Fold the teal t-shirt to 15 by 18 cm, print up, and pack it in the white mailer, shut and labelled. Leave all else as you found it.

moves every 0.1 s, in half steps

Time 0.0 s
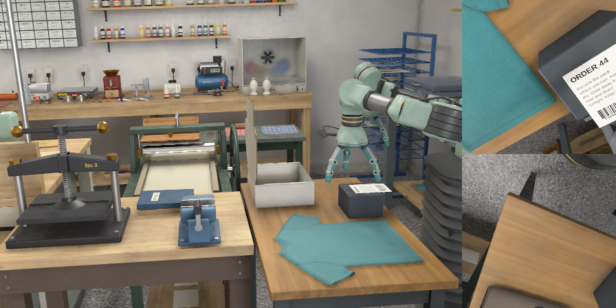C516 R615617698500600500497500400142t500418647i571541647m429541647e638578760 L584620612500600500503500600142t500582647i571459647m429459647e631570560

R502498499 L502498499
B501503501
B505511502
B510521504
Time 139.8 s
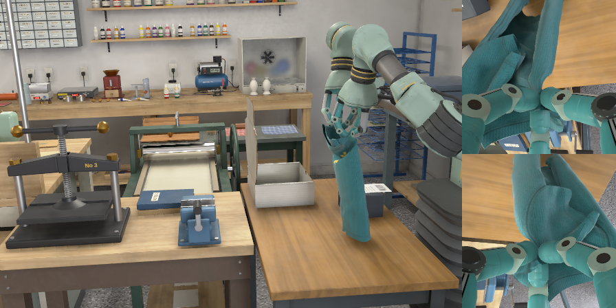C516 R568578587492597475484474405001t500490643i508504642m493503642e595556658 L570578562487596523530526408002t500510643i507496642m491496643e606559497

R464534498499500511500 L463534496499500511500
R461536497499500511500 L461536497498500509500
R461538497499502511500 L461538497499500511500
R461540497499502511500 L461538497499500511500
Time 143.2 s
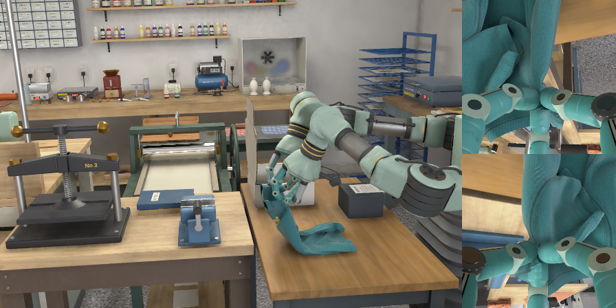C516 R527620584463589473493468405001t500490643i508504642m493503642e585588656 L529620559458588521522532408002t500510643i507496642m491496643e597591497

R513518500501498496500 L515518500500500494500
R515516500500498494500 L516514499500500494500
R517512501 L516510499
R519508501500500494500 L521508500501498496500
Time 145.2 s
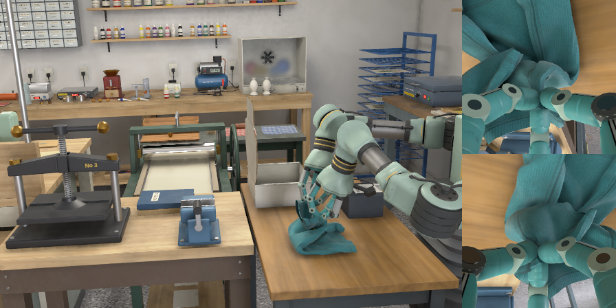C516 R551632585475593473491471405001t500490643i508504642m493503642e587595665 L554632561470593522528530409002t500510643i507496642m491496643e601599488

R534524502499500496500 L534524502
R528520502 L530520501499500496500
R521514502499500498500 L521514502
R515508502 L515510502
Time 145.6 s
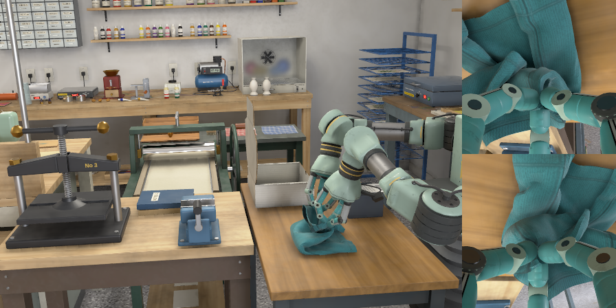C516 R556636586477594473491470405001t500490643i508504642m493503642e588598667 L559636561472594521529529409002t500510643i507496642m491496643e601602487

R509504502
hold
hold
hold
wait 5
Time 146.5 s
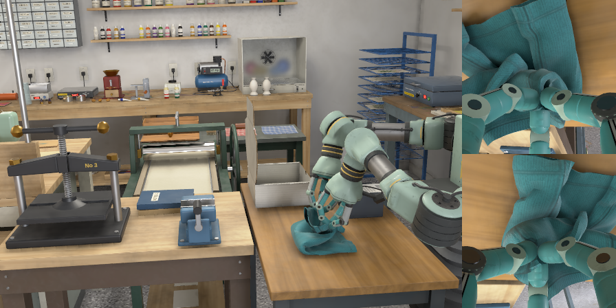C516 R557637586477594473491471405001t500490643i508504642m493503642e588599667 L560637561472594521529529409002t500510643i507496642m491496643e601603487

R506498498501500502500 L506500500501500502500
R510502499499500504500 L511502501501500504500
R515506500500500508500 L515508500500500508500
R520512502499500511500 L519510501500500513500
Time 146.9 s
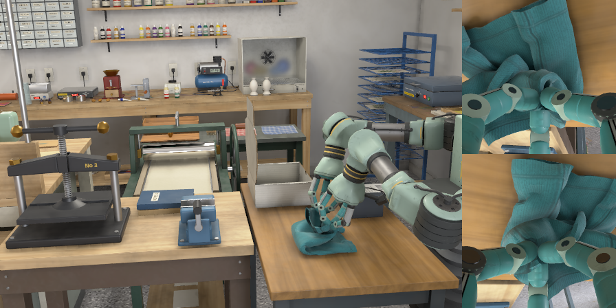C516 R559638586475593473492470405001t500490643i508504642m493503642e588600668 L561638561470593521528530409002t500510643i507496642m491496643e602604486

R523514501500500515500 L523514501498498515500
R526516503498500515500 L527516500498498515500
R525516501498500515500 L527518500498500515500
R525516501498500515500 L525516501498500515500
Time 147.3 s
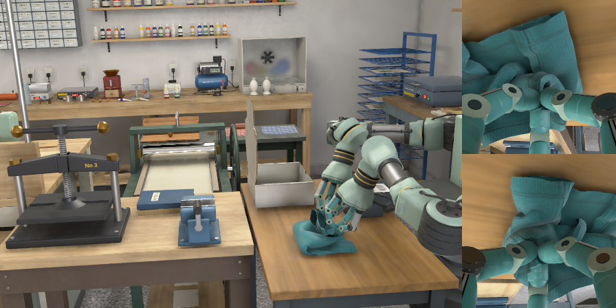C516 R562641586467590472495469405001t500490643i508504642m493503642e589602670 L565641561461590520525531409002t500510643i507496642m491496643e603606484

R523514501498500515500 L521514502499500517500
R521514502498500515500 L521514502498500515500
R520514502499500517500 L521514500498500515500
R520514502499500517500 L521514500498500515500
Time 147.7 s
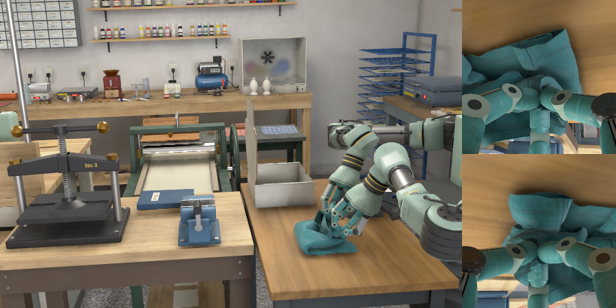C516 R565644586458586471498468405001t500490643i508504642m493503642e590605672 L568644561453586519522533408002t500510643i507496642m491496643e604609483

R520512502499500517500 L519512501499500517500
R517512501498500515500 L517512501498500515500
R515508500499500511500t500521487 L513508502500500513500
R511506501500500506500 L511506501
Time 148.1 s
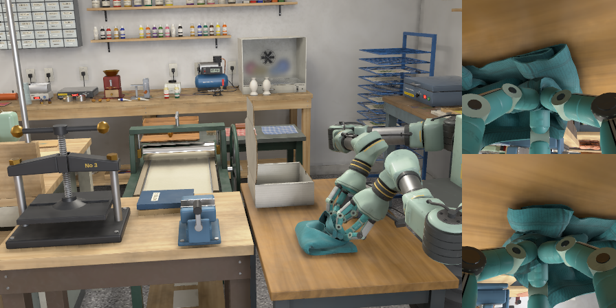C516 R568646587451582471500467406001t500490643i507504642m493503642e591607673 L570646562446582519520534408002t500510643i507496642m491496643e605610482

R506502500499500504500
Rm525487480 L504500501501500502500
hold
hold
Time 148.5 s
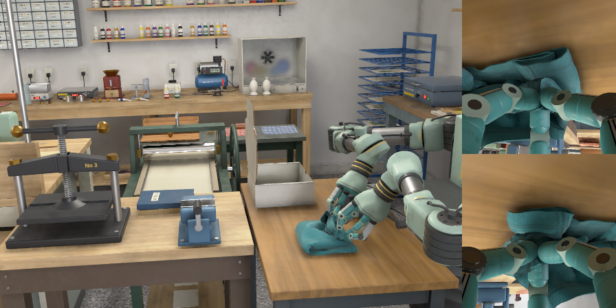C516 R568646587450581470501466406001t500490644i507504642m493503642e591607673 L570646562445581519519534408002t500510643i507496642m491496643e605611482

Ri475486480
L502496499
R502492499501500498500 L500492500499500498500
R498486499501500496500t500521486 L498486499499500496500
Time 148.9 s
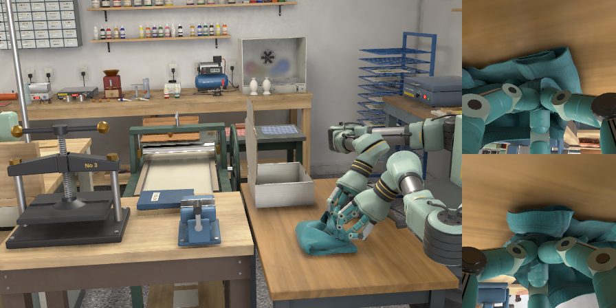C516 R568646587451582471500467406001t500490644i507504642m493503642e591607673 L570646562445582519519534408002t500510643i507496642m491496643e605611482

R493476498500500492500 L493478498500502492500
R489470499501500489500 L489470497501502489500
R485462498502500485500 L484462496502500485500
R482456497503500482500 L482456497501500483500
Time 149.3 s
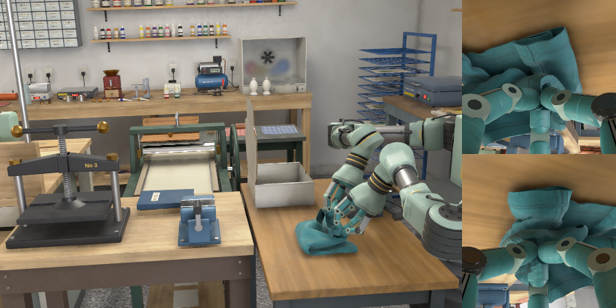C516 R566641586457585471498467405001t500490644i507504642m493503642e590604672 L568641561451585519521533408002t500510643i507496642m491496643e604608482

R479452498502500480500 L480452498501500481500
R479450498501500481500 L479450498501500481500
R479452498501500483500 L479450498501500483500
R480454498502498485500 L479452498502500485500
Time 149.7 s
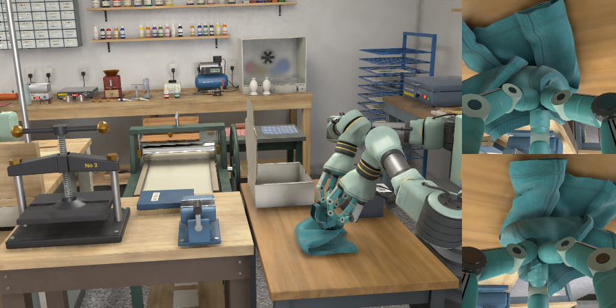C516 R562633586467590472495469405001t500490644i508504642m493503642e589598670 L565633561461590520525531408002t500510643i507496642m491496643e603602484

R478456496502498487500 L478456496502500485500
R476456497500500487500 L476456497502500487500
R474454497500500487500 L474456497500500487500
R472454498500500487500 L472454498501500489500
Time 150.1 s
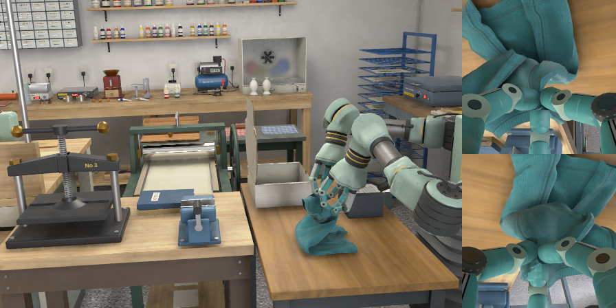C516 R558626585474593473493470405001t500490644i508504642m493503642e588593667 L560626560469593521527530409002t500510643i507496642m491496643e602597486

R470454499501500489500 L470454497501500489500
R470456499501502489500 L470456497501500489500
R472460496502500491500 L472460498502500491500
R476464497500500492500 L477464499500500492500
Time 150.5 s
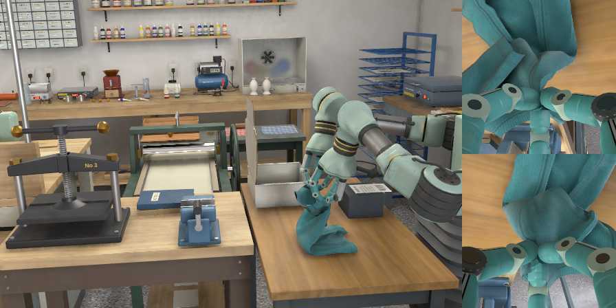C516 R552619585480594474491472405001t500490644i508504642m493503642e587587663 L555619559475594522529529409002t500510643i507496642m492496643e600591489

R481472499500500494500 L483472499500500494500
R489480499 L489480499
R498488501
R506496500 L506496500
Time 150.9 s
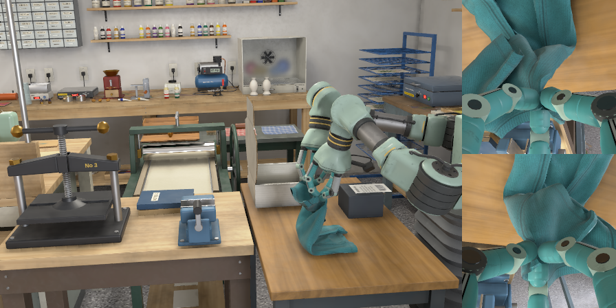C516 R550616584483595474490472405001t500490644i508504642m493503642e587584661 L553617559477595522530528409002t500510643i507496642m492496643e600588491

R515502502 L515500502
R523506501 L523504501500500500500
R530508501 L530508501
R534510502 L534510502
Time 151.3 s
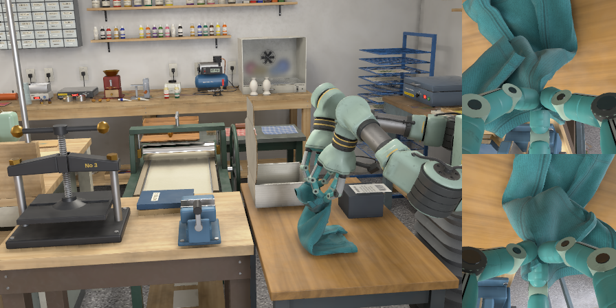C516 R554618585482595474490472405001t500490644i508504642m493503642e587585662 L556618560477595522530528409002t500510643i507496642m492496643e600588490

R537510504 L538512501
R539512503 L539512503
R537512504 L538512501
R536514502 L536512502
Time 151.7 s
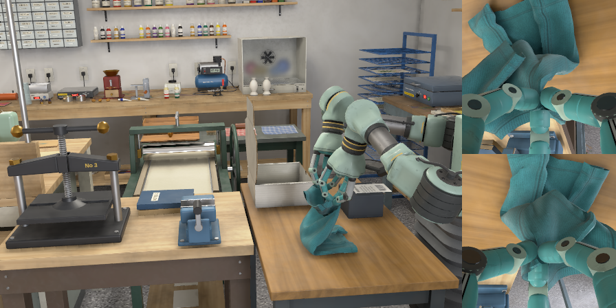C516 R560620585482595474490472405001t500490644i508504642m493503642e588587664 L563620560477595522530528409002t500510643i507496642m492496643e601591488

R534516502 L534514502
R534516500 L532516503
R532518501 L530520503
R530520501 L530522501
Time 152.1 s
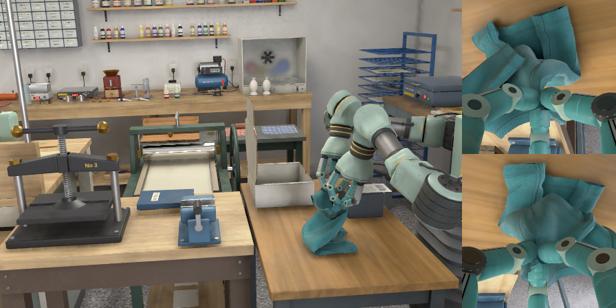C516 R565624586482595474490472405001t500490644i508504642m493503642e588590666 L568624561477595522530528409002t500510643i507496642m492496643e602593486

R530524503 L532524501
R530526503 L532526501
R532526503 L530526503
R530528501 L528526502
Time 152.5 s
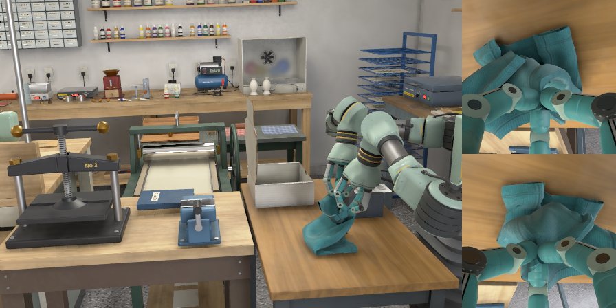C516 R570628586482595474490472405001t500490644i508504642m493503642e588593668 L573628561477595522530528409002t500510643i507496642m492496643e602597485

R527526500 L528526502
R525528501 L525526501
R525528501 L525528501
R523530501 L523530501
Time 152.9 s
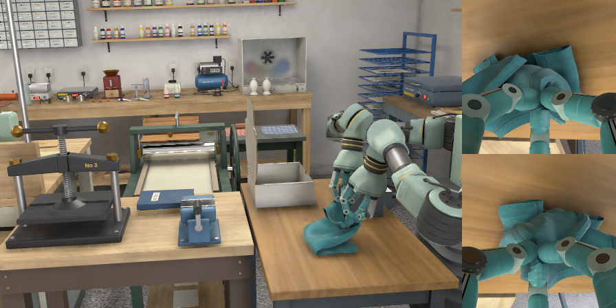C516 R574634586482595474490472405001t500490644i508504642m493503642e588597669 L577634561477595522530528409002t500510643i507496642m492496643e603601484

R521530502 L523532501
R521534502 L521534502
R521534502 L521534502
R521534502 L520534502
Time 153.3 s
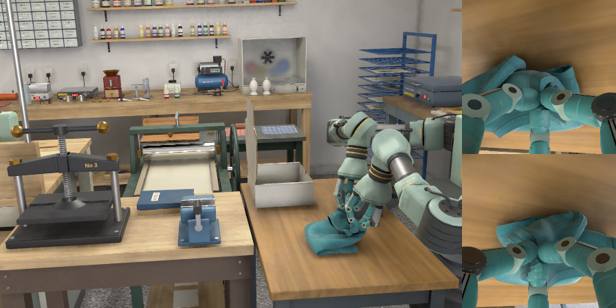C516 R578640587482595474490472405001t500490644i508504642m493503642e589601669 L580640561477595522530528409002t500510643i507496642m492496643e603605483

R517530501 L520530502
R515526502 L517526501
R513520500 L513520500
R511514501 L508514500
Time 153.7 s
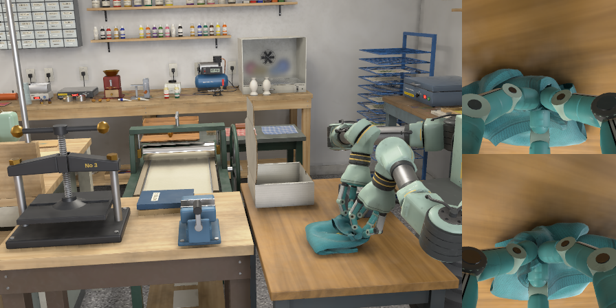C516 R580644587482595474490472405001t500490644i508504642m493503642e589605670 L582645562477595522530528409002t500510643i507496642m492496643e604609483

hold
hold
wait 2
R502500499 L504500501501500502500
R504504501501500504500 L504504501501500504500
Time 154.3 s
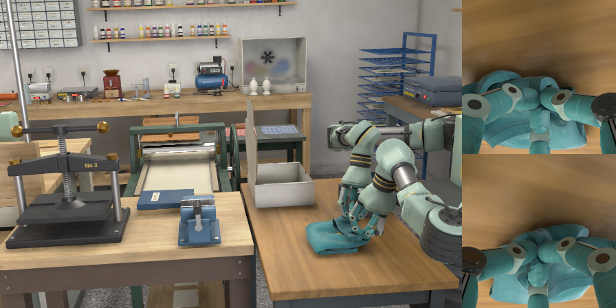C516 R580645587482595474490472405001t500490644i508504642m493503642e590606670 L583645562477595522530528409002t500510643i507496642m492496643e604610483

R506508500500500506500 L508510500500500506500
R509512502498500509500 L508512500500500508500
R509512502498500509500 L511512501498500509500
R509510502 L509508502i476514481m526514479
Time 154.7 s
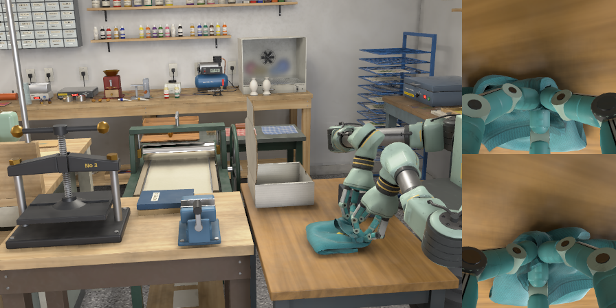C516 R581647587478594473491471405001t500490644i508504642m493503642e590607671 L584647562473594522529529409002t500510643i507496642m492496643e605612482

R507504502499500504500t500514492i482491488m517491488 L508504500499500504500t500487492i483510488m519510487
R507500502t500500499i498500499m501500499 L508500500t500501499i499501499m503501498
R507496502t500490503i510506504m489507504 Lt500511503i510494504m491494503
Rt500488503i512508504m487509504 L506496500t500512503i512492504m489492503
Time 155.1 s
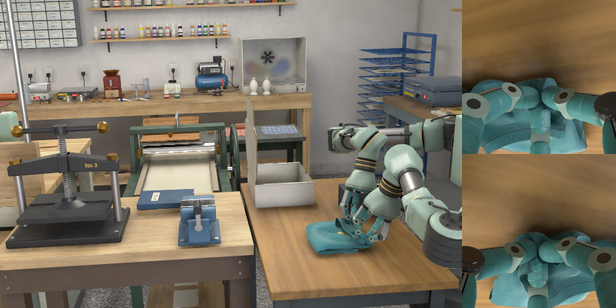C516 R582648587477593473492470405006t500487644i509505643m491504643e590608671 L585648562471593521528530409008t500514644i510495643m490495644e605612482

R507494502t500489503i512507504m488508504 L506494498t500510503i512492504m489492503
R505494503t500496501i505503502m495504502 L506492498t500504501i506497502m495496502
R507492502m499501501 L506492498i501499501m499499501
R507492502i499500500 L508492498t500499500
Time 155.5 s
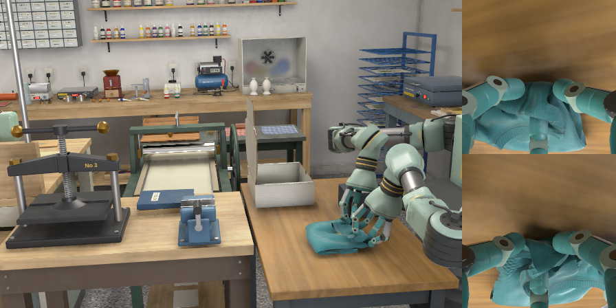C516 R582648588477593473492470405029t500477647i520511647m481512647e590608671 L585648561471593521528530409030t500523647i520489647m480488647e605612482

R507492502 L508492498
R507492504 L508492498
R507488504 L510488497
R510484505 L511484497499500498500
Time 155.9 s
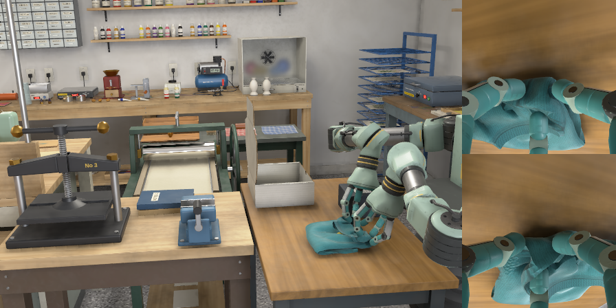C516 R583646588477593473492470405029t500477647i519511647m481511647e590607672 L586647561471593522528530409028t500522647i519489647m481489647e605611482

R510478505501500498500 L513478496
R512472507501500496500 L513472496501500496500
R512468507502500493500 L513468494500500494500
R512466507500500494500 L512466492502500491500
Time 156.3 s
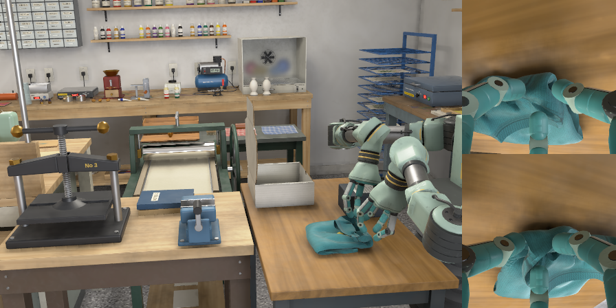C516 R585643589479594473491471405029t500477647i519511647m481511647e590604672 L588643560473594522529529409028t500522647i519489647m481489647e605608481

R509464508500500494500 L510466491
R507464510500500492500 L508464491500500494500
R502466514503502491500 L503466491498500492500
R498468515506502492500 L498466486497500490500
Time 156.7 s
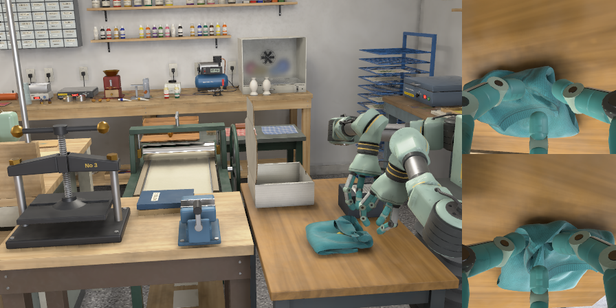C516 R586637591483595474489472405029t500477647i519511647m481511647e590601673 L590637559477595522530528409028t500522647i519489647m481489647e605605480

R491466517506502492500 L492466481495500491500
R485464521506500492500 L487464477495500491500
R481462527508500491500 L483462472495500489500
R478462530508502491500 L480462468495500489500
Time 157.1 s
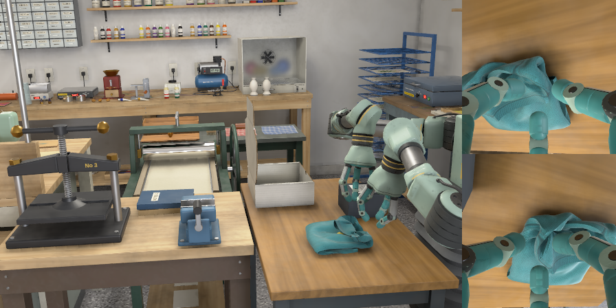C516 R584631595488597478488476404029t500477647i519511647m481511647e591595674 L588631555483597519532524408028t500522647i519489647m481489647e606599479

R474462531509502489500 L478462467492500488500
R472462531509502489500 L475464466492500488500
R470462532509502489500 L474464464492500488500
R470464532508502491500 L474464464495500489500
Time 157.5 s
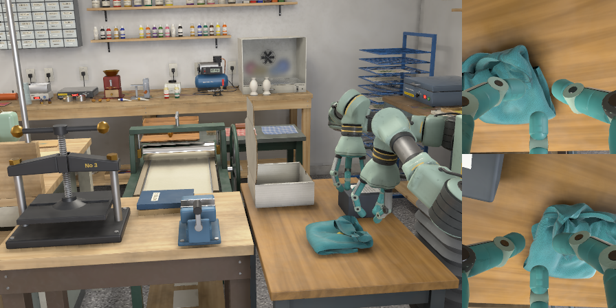C516 R579625600494598483485483403029t500477647i519511647m481511647e592589676 L583625549491598515533518407028t500522647i519489647m481489647e607593477

R471468530508502491500 L475466466495500489500
R473470527508502491500 L478470469495500491500
R476474524506502492500 L479474473494500493500
R481478520505500494500 L484478476494500493500
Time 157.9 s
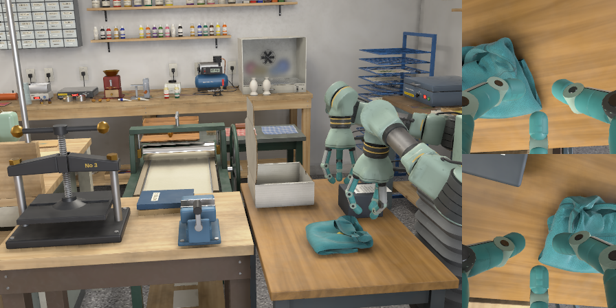C516 R573620605499599488483488402029t500477647i519511647m481511647e593583676 L579620543497599512534513407028t500522647i519489647m481489647e608587476

R488484514505500494500 L488482483
R491488511 L492488488497500497500
hold
hold
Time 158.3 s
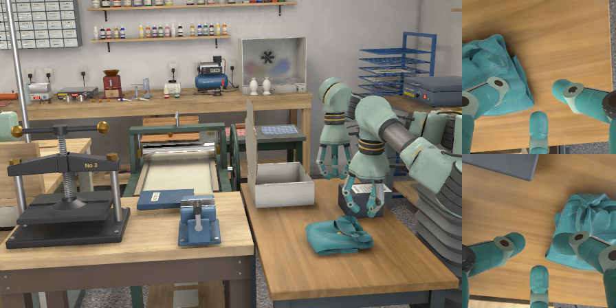C516 R571618607502599490483490402029t500477647i519511647m481511647e594581676 L577618540499599510534510407028t500522647i519489647m481489647e609584476

hold
hold
R499500496t500497500i504502500m497502500 L499500502t500504500i503498500m497498500
R494504493 L493504506
R485512486502500501500 L483512512
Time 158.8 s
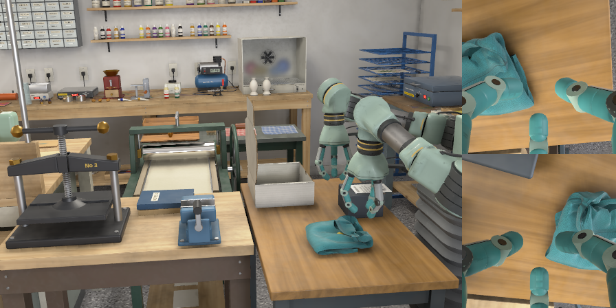C516 R570619607501599490483490402034t500475647i522513647m479513647e593581676 L576619541499599510534510407034t500525647i521487647m479487647e609584476

R479518479 L474518516
R470526471 L465526521498500499500
R465530469502500501500 L459530525
R462536463 L454534528496500499500
